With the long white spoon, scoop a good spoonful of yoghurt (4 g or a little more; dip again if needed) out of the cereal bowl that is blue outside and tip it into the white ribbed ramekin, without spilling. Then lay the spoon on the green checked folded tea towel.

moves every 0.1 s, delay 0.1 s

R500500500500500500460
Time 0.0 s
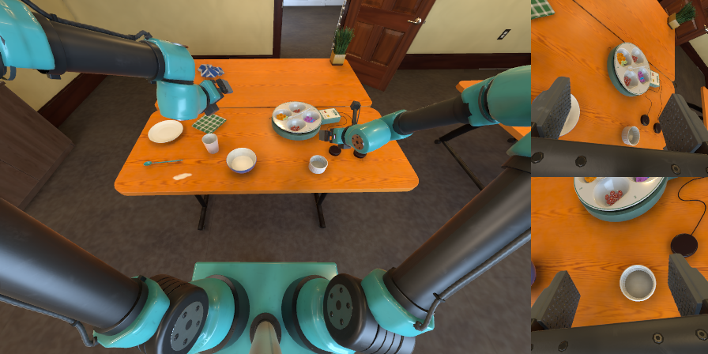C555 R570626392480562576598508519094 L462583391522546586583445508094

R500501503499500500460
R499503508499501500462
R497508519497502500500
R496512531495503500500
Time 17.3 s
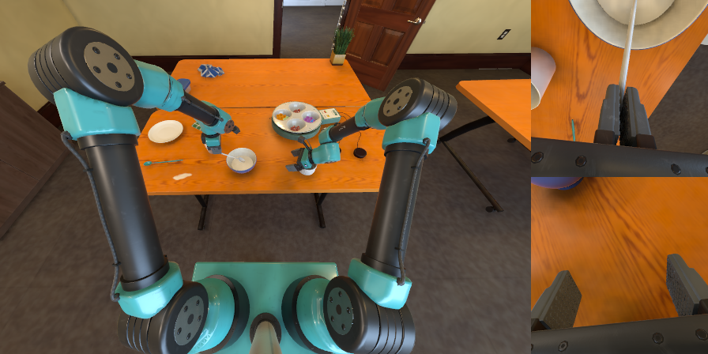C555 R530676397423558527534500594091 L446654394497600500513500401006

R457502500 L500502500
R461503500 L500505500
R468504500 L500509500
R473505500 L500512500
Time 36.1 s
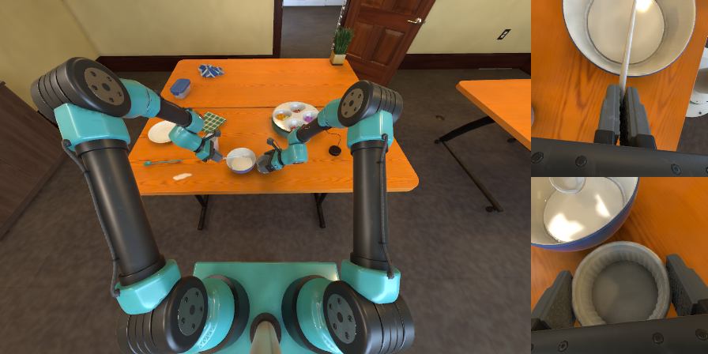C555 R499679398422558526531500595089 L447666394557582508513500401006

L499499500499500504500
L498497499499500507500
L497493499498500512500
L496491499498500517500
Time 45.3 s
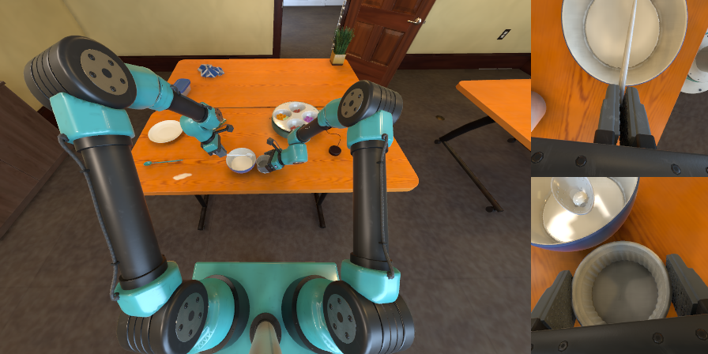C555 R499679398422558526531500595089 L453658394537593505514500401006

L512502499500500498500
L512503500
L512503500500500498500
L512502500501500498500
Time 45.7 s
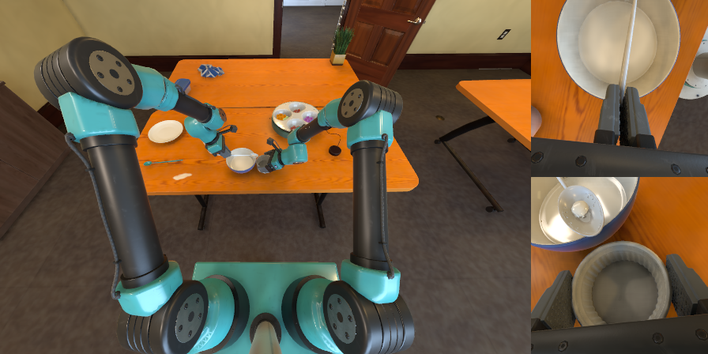C555 R499679398422558526531500595089 L458659394539592505514500401006

L511502500501500498500
L511502500
L511502500
L510502500
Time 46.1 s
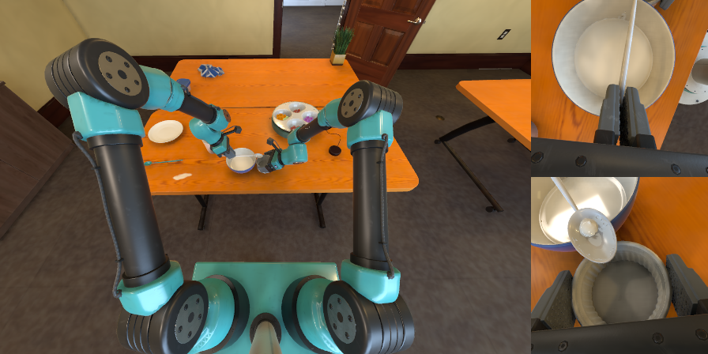C555 R499679398422558526531500595089 L463660394542591506514500401006

L508503500
L505502500
L503501500
hold
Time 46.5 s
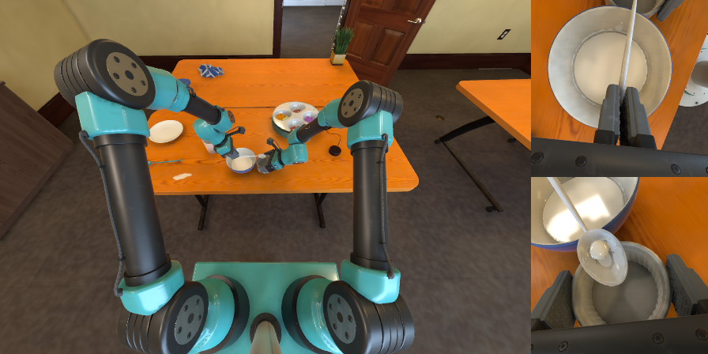C555 R499679398422558526531500595089 L467661394542591506513500401006

hold
hold
hold
hold
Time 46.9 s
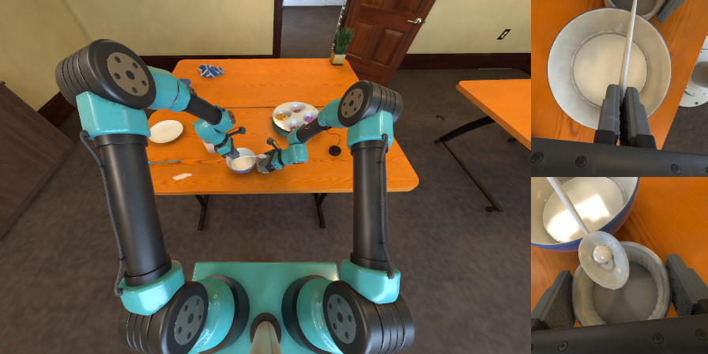C555 R499679398422558526531500595089 L467661394542591506514500401006

hold
hold
hold
hold
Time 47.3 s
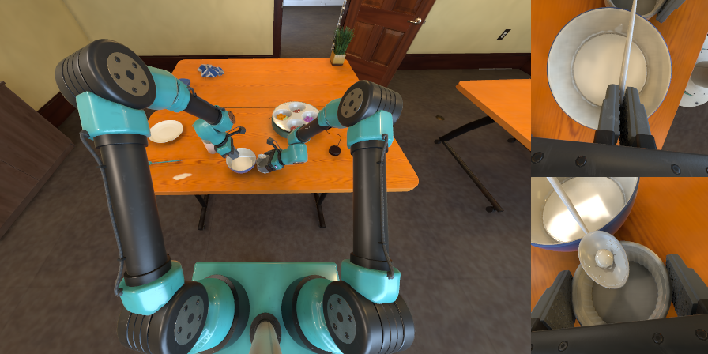C555 R499679398422558526531500595089 L467661394542591506514500401006

hold
hold
hold
hold
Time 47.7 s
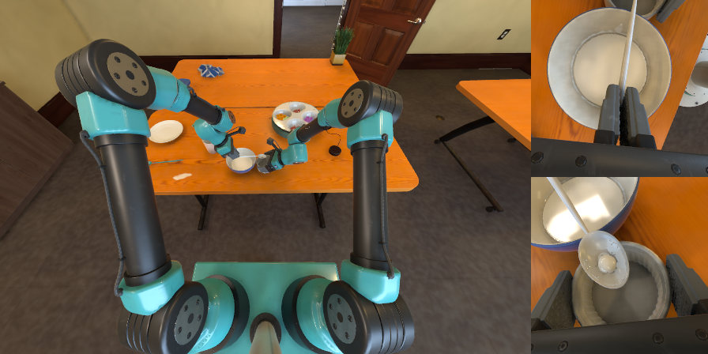C555 R499679398422558526531500595089 L467661394542591506514500401006

hold
hold
L501498499497499501500
L501496499494498503500
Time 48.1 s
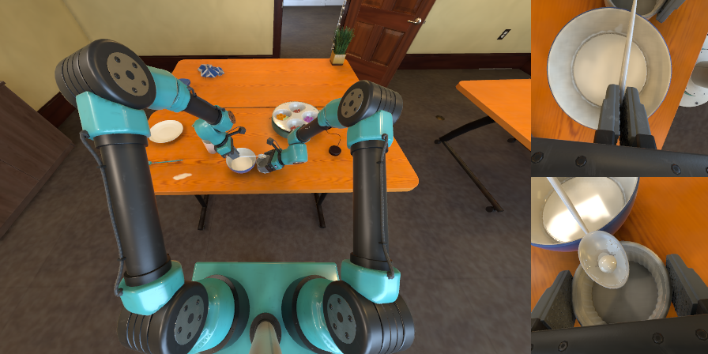C555 R499679398422558526531500595089 L467661394542591506514500401006

L501493499490497506500
L502491499487496508500
L504489499485495509500
L504489499484495509500
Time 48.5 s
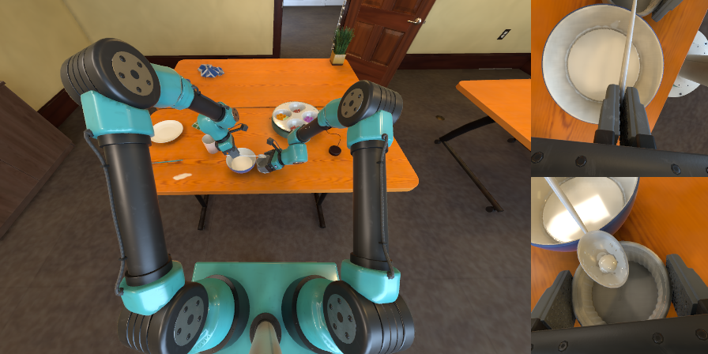C555 R499679398422558526531500595089 L468658394535594495518488402006

L504490500483495509500
L504491501484495509500
L505490501485495510500
L506490501485494510500
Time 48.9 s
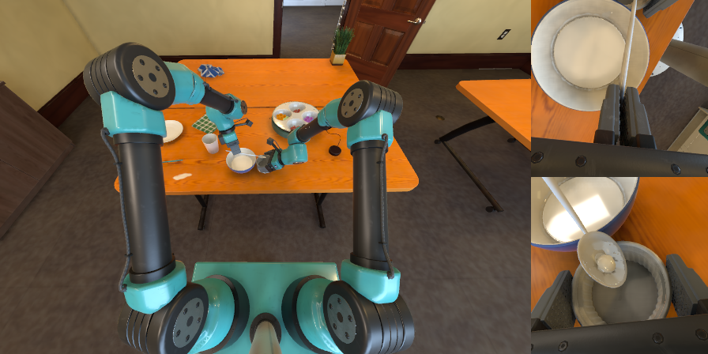C555 R499679398422558526532500595089 L469654394523594475529468410006

L507491500486492511500
L508492499487492512500
L509491500488492512500
L509492501488492512500
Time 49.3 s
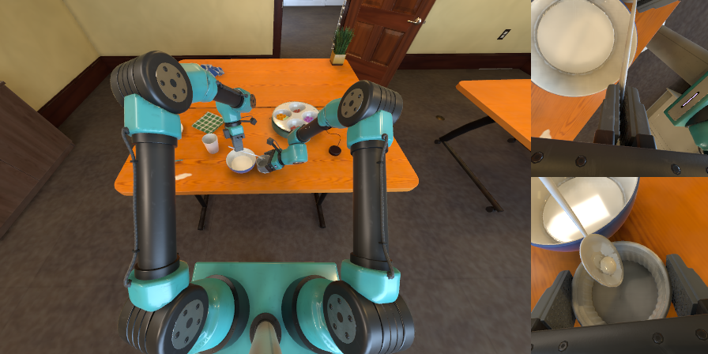C555 R499679398422558526531500595089 L472649394511590457545457422006

L510492502488491512500
L510493502489492511500
L508495502492494509500
L505498501494496506500
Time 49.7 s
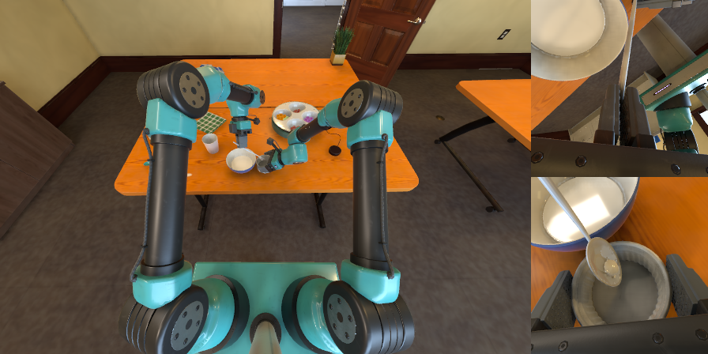C555 R499679398422558526531500595089 L476646394503582443562454437006

L502499501
L501500500
L500500500500500500500
hold
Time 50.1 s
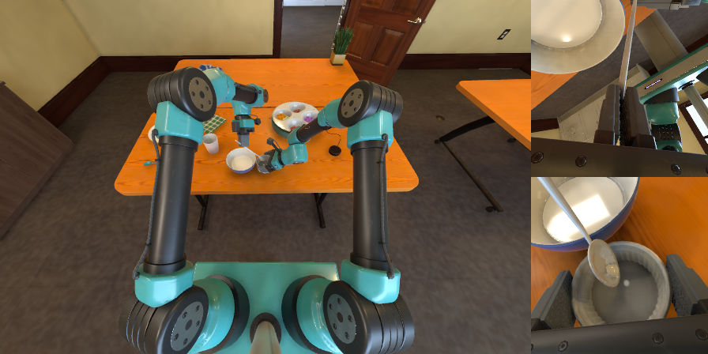C555 R499679398422558526531500595089 L478645395501579439567454441006

L500500500
hold
hold
hold
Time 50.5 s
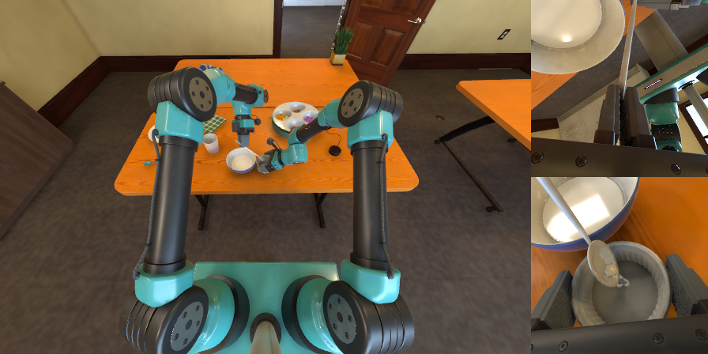C555 R499679398422558526531500595089 L478645394500579439567454441006

hold
hold
hold
hold
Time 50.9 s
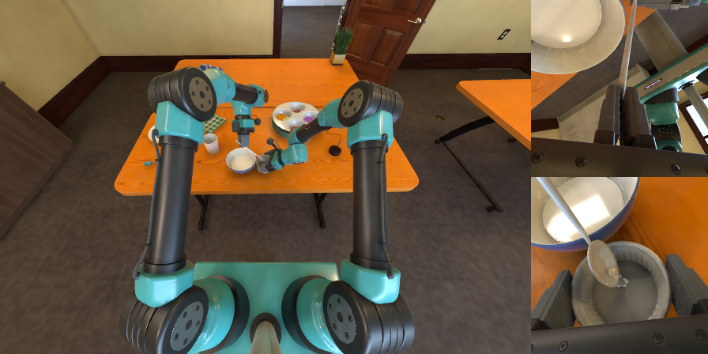C555 R499679398422558526531500595089 L478645394500579439567454441006

hold
hold
hold
hold
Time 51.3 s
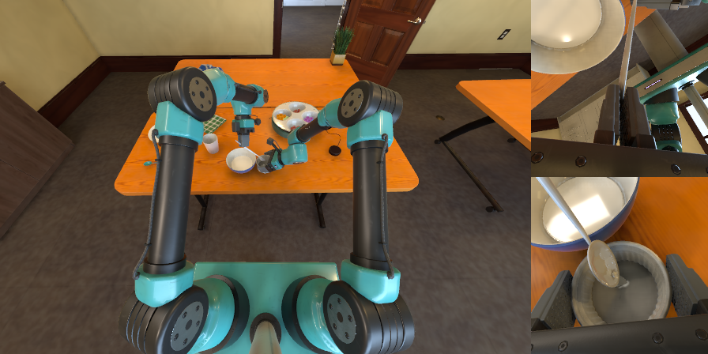C555 R499679398422558526531500595089 L478645394500579439567454441006

hold
hold
hold
hold
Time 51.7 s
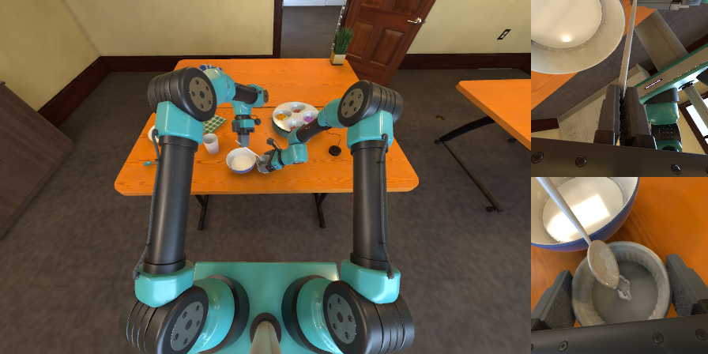C555 R499679398422558526531500595089 L478645394500579439567454441006

hold
hold
hold
hold
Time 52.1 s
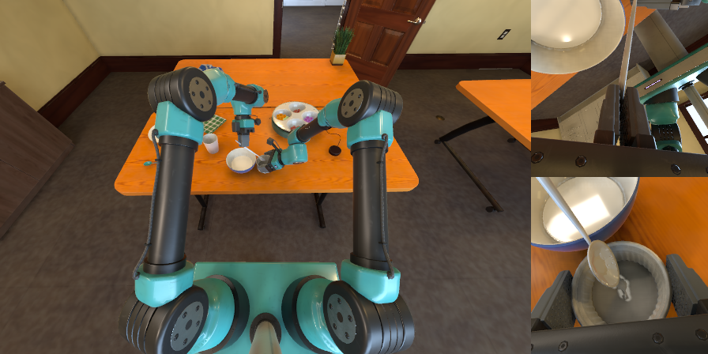C555 R499679398422558526531500595089 L478645394500579439567454441006

hold
hold
hold
hold
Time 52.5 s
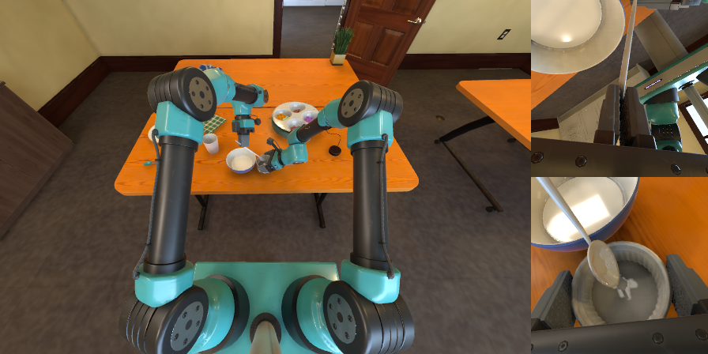C555 R499679398422558526531500595089 L478645394500579439567454441006

L498499500501501499500
L496497500503503498500
L492494500507506496500
L489492500510509494500
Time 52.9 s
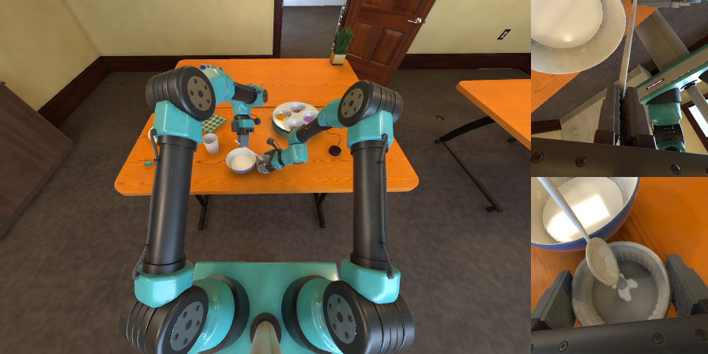C555 R499679398422558526531500595089 L477645394500580440565454439006

L485492500511511494500
L483494500512512494500
L481497500513512495500
L478501500514512496500
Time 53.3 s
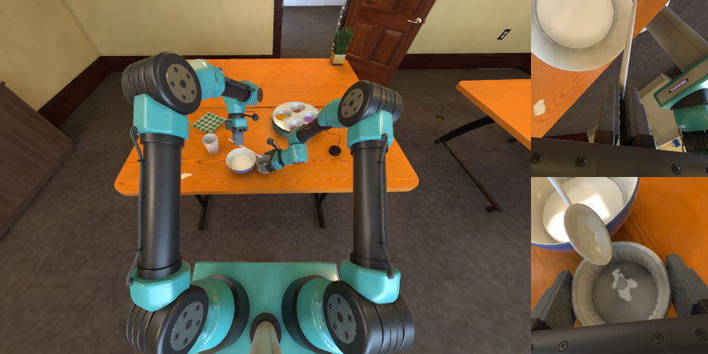C555 R499679398422558526531500595089 L471642394500589454550460423006

L476504501514512496500
L476505501514511496500
L476507501514511497500
L475510501514510497500
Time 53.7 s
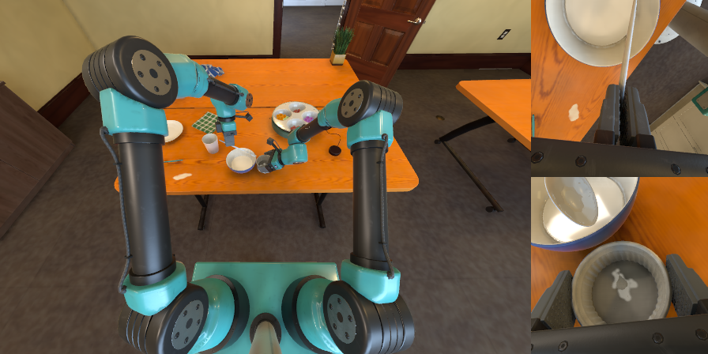C555 R499679398422558526531500595089 L461643395499596473533475409006

L477516500513509497500
L479522498511508498500
L483525498509507498500
L485525498508505498500
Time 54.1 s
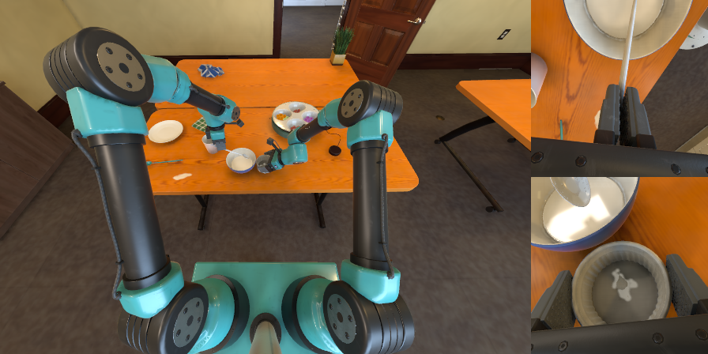C555 R499679398422558526531500595089 L451650395500600491519492402006

L491522499506503498500
L497518500504502498500
L501515500
L503512500500500499500
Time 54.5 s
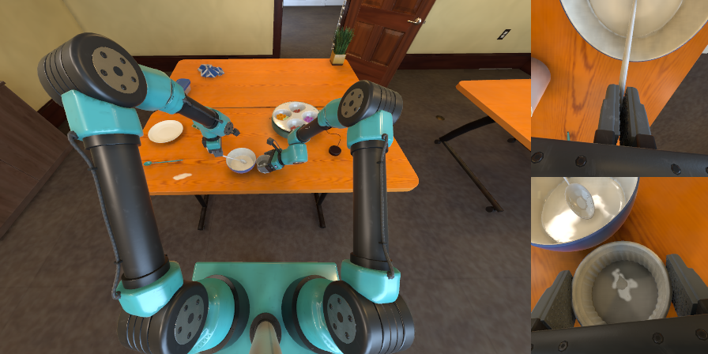C555 R499679398422558526531500595089 L447659395503600500513500401006

L503509500500500499500
L502505500
L501502500
L500501500
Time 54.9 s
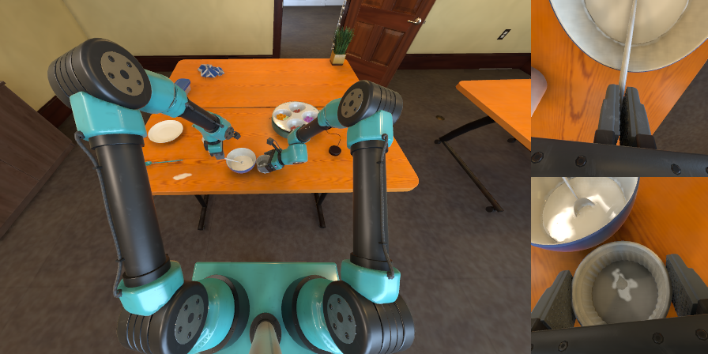C555 R499679398422558526531500595089 L448663395504600501513500401006

hold
hold
L500488500
L500477500500500498500
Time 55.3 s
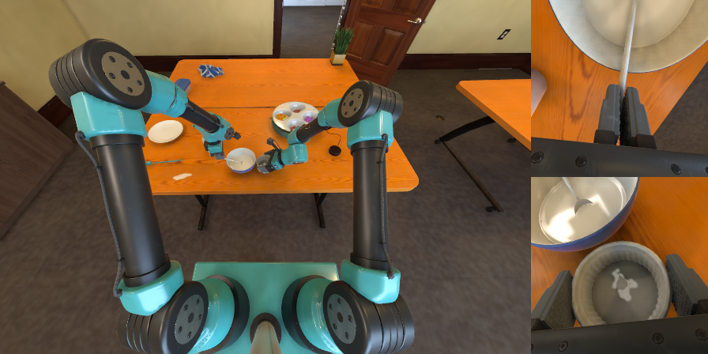C555 R499679398422558526531500595089 L448663395504600501513500401006

L497480500501500491500
L493492500502500484500
L492500499503499481500
L493504499502500481500
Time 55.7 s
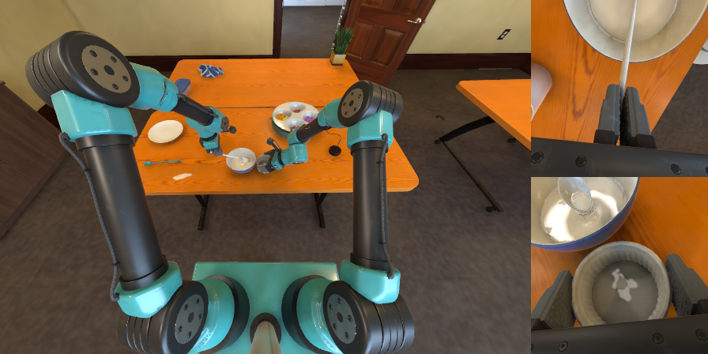C555 R499679398422558526531500595089 L447657394516599502513500401006

L495509499502500481500
L497511500503500481500
L498507500502500488500
L499503500
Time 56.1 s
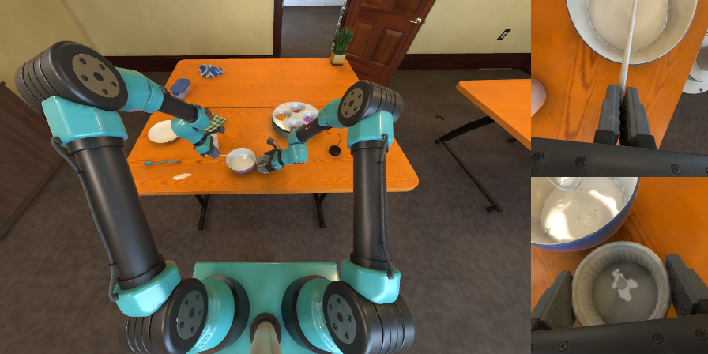C555 R499679398422558526532500595089 L444660394543590506513500401006

hold
hold
hold
hold
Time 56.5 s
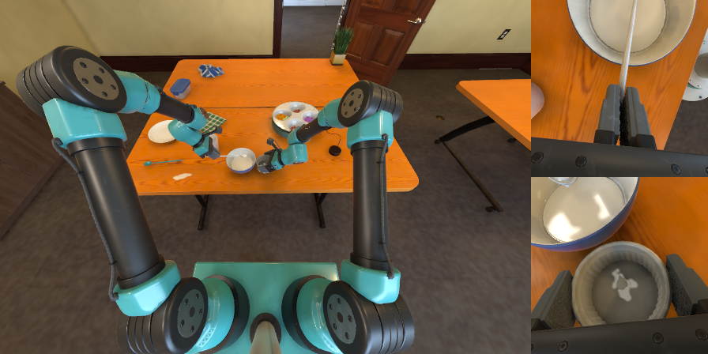C555 R499679398422558526531500595089 L444661394546589506513500401006

hold
hold
hold
hold
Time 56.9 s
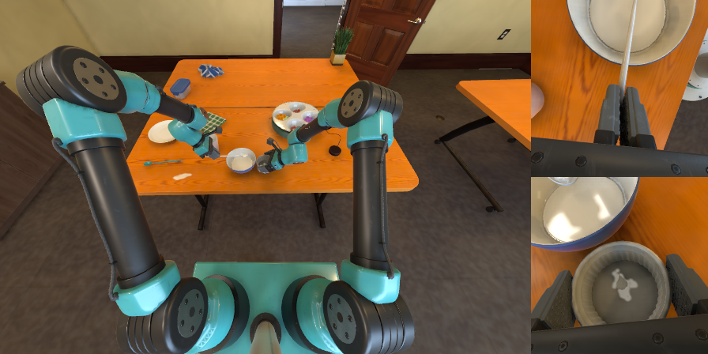C555 R499679398422558526531500595089 L444661394546589506513500401006

hold
hold
L503500500
L507500500
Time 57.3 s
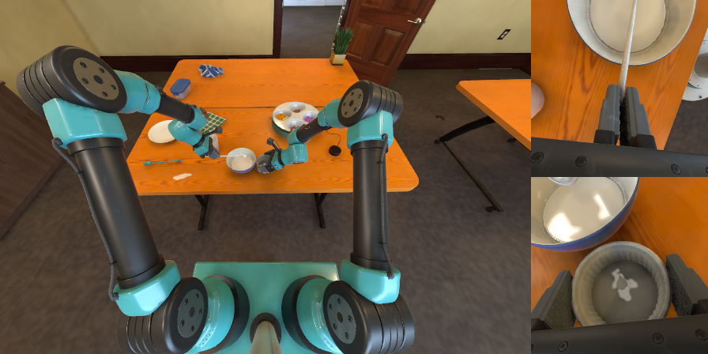C555 R499679398422558526531500595089 L444661394546589506513500401006

L513499500
L518499500
L521499500500500501500
L522500500
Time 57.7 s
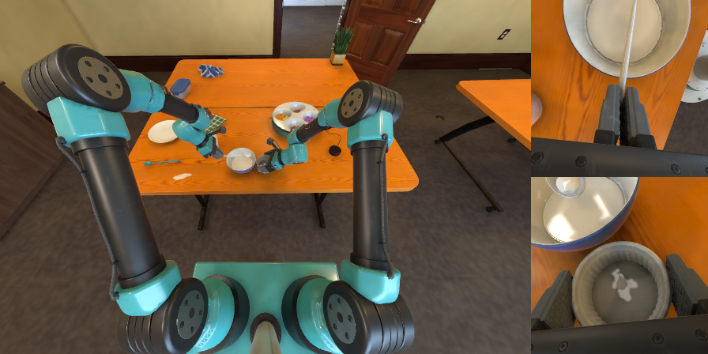C555 R499679398422558526531500595089 L449660394546589506513500401006

L523499500500500501500
L522499500499499502500
L519497500496499503500
L515495499493498505500
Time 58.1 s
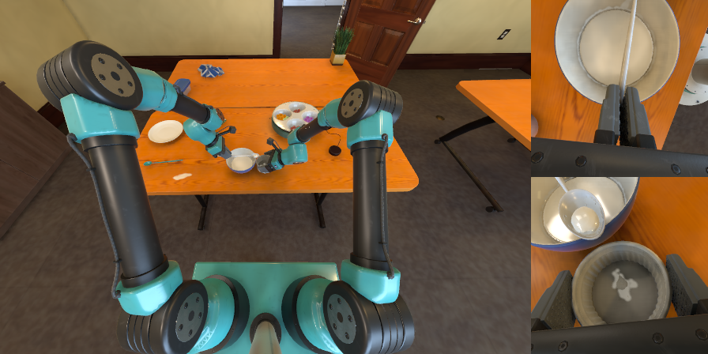C555 R499679398422558526531500595089 L459660394544590506514500401006

L512492498489497507500
L510491498485495509500
L508491499484495510500
L509490500484495510500
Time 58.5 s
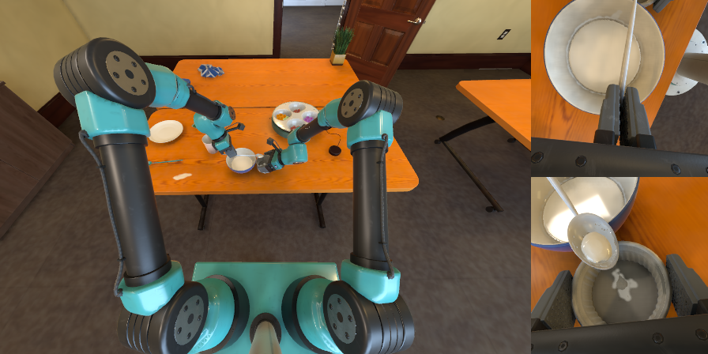C555 R499679398422558526531500595089 L465657393535594493519486403006

L509490501484495509500
L510491501484495509500
L509491501485494510500
L509491501486494511500
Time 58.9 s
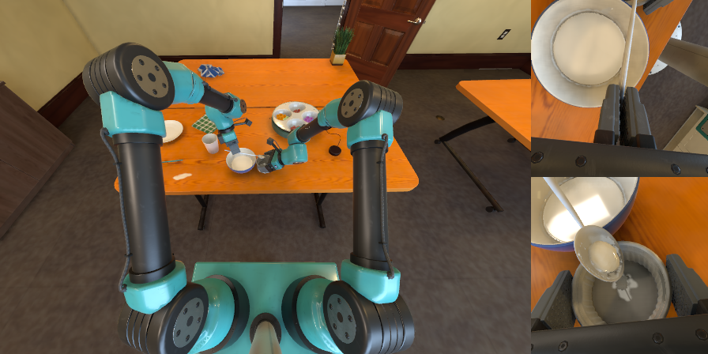C555 R499679398422558526532500595089 L469653394523594473530467411006

L509491500487493511500
L509492500487492512500
L509492500488492512500
L509492501488492512500
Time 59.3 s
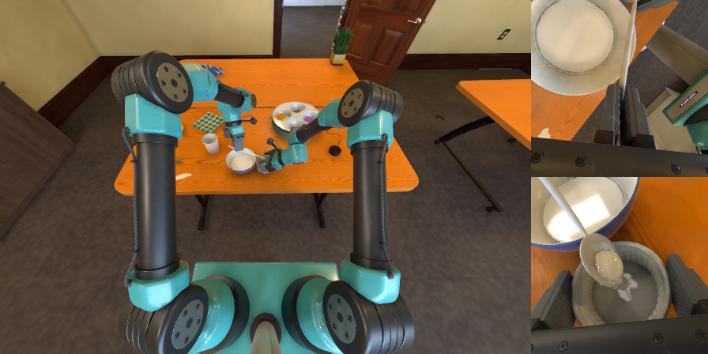C555 R499679398422558526531500595089 L472649394511589456546457423006

L510492502488492512500
L510494502489492511500
L507496501492494508500
L504498501495497504500
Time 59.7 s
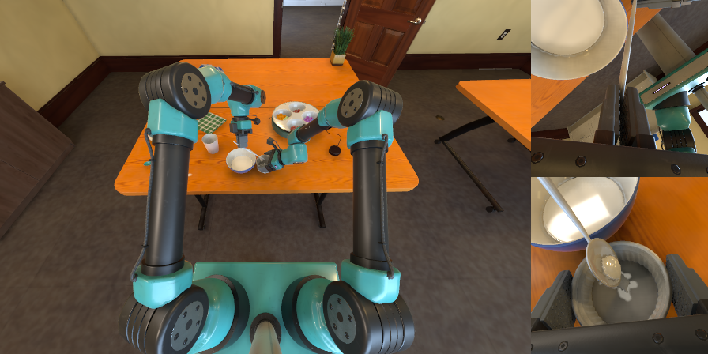C555 R499679398422558526531500595089 L477646394502582442563454437006

L502499501498499502500
hold
hold
hold
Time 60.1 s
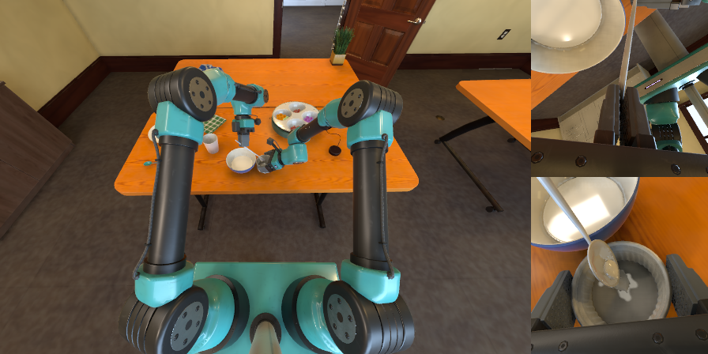C555 R499679398422558526531500595089 L478645395500579439567455441006

hold
hold
hold
hold
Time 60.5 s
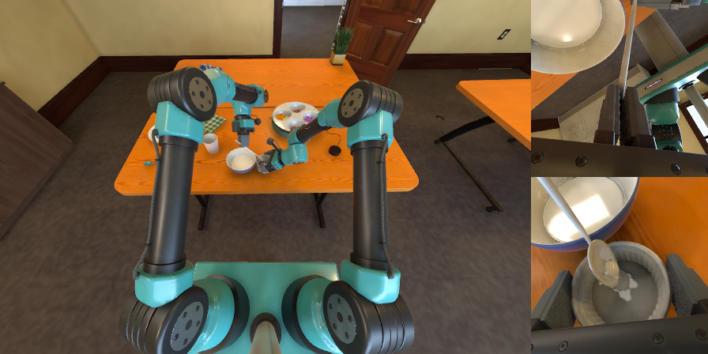C555 R499679398422558526531500595089 L478645395500579439567454441006

hold
hold
hold
hold
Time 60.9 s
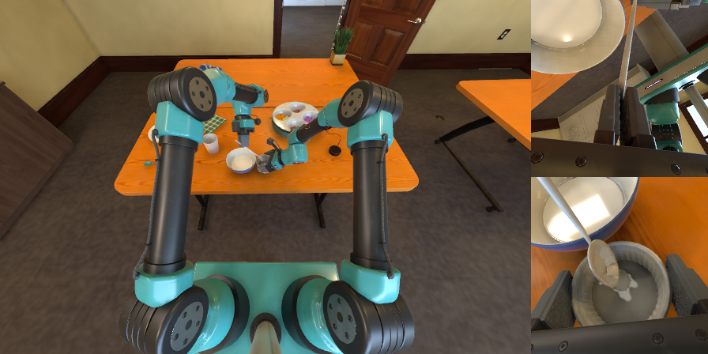C555 R499679398422558526531500595089 L478645395500579439567454441006

hold
hold
hold
hold
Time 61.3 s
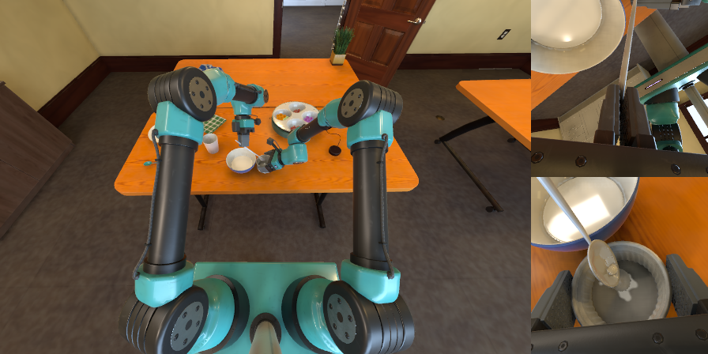C555 R499679398422558526531500595089 L478645395500579439567454441006

hold
hold
hold
hold
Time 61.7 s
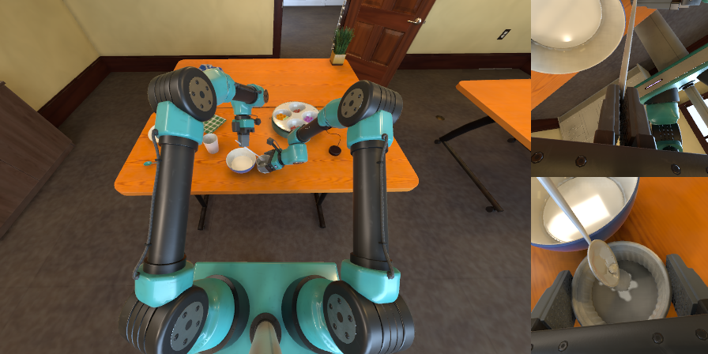C555 R499679398422558526531500595089 L478645395500579439567454441006

L498499500501501499500
L496497500503503498500
L492494499506506496500
L489492499509509494500
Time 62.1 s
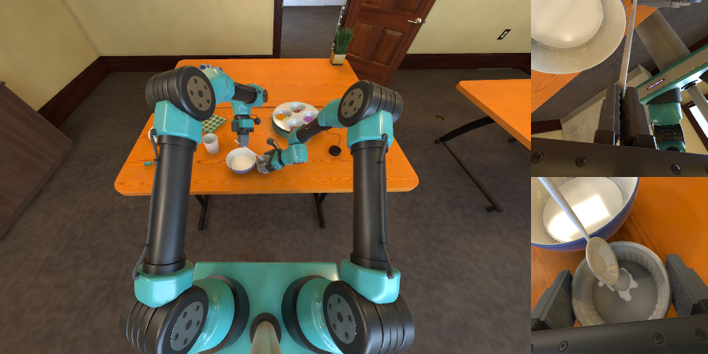C555 R499679398422558526531500595089 L477645395500580441565455439006

L485492500511511494500
L483494501513511494500
L480497501513512494500
L478501500513512496500
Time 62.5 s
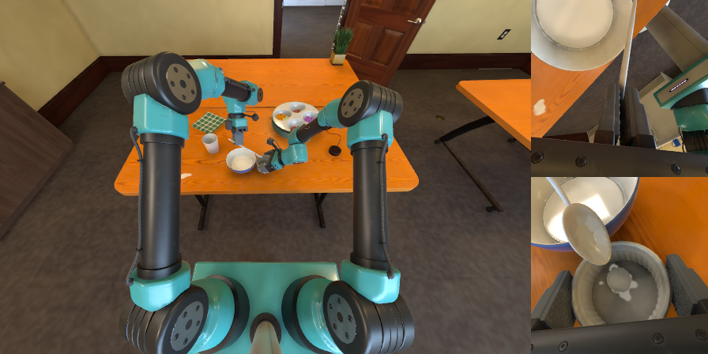C555 R499679398422558526531500595089 L471642395500589454551460423006

L476504500514511497500
L476505501515511496500
L476508501515511496500
L476511501514511497500
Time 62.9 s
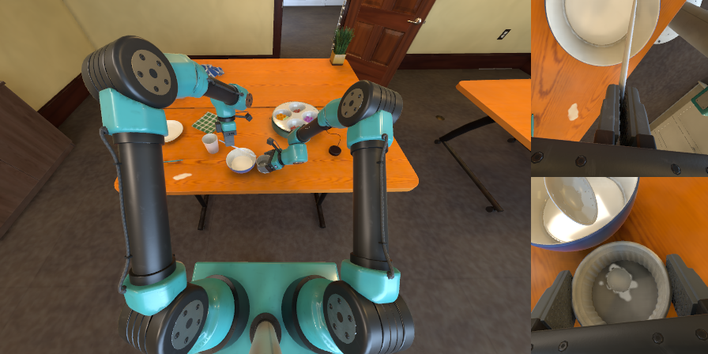C555 R499679398422558526531500595089 L461643395499596473534475409006

L478516500512509498500
L479521499511508498500
L482524498509507498500
L485524498508505498500
